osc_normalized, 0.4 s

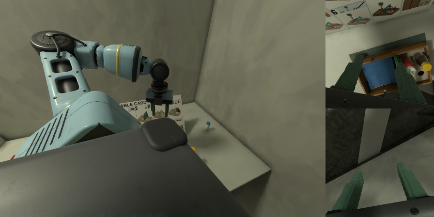R 271 -475 265, 8 -4 -100, 42 91 -1, 55. L 239 451 286, 0 0 -100, 78 -62 0, 52. Base. Head 62 35. Camera 54 78 609, 39 72 -57, 88 -47 0

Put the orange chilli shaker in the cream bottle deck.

[0.000, 0.000, 0.000, 0.000, 0.000, 0.000, 0.01, -0.084, 0.204, 0.076, -0.004, -0.006, 0.403, 0.06, 0.000, 0.000, 0.000, 0.000, 0.000]
